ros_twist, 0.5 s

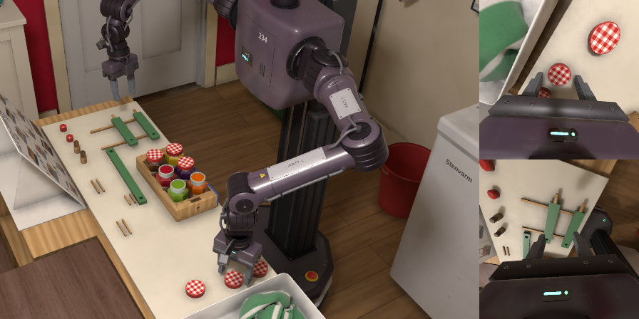R 395 -328 139, 0 17 -98, -94 -34 -6, 55. L 422 400 41, 0 0 -100, 50 -86 0, 64. Base. Camera 1029 1237 1280, -44 -63 -64, -85 53 7

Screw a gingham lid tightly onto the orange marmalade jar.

right_twist: {linear: {x: 0.000, y: 0.000, z: 0.000}, angular: {x: 0.00, y: 0.00, z: 0.00}}
right_gripper: {position: 0.055}
left_twist: {linear: {x: 0.000, y: 0.000, z: -0.024}, angular: {x: 0.00, y: 0.00, z: 0.00}}
left_gripper: {position: 0.064}
cmd_vel: {linear: {x: 0.000, y: 0.000}, angular: {z: 0.000}}
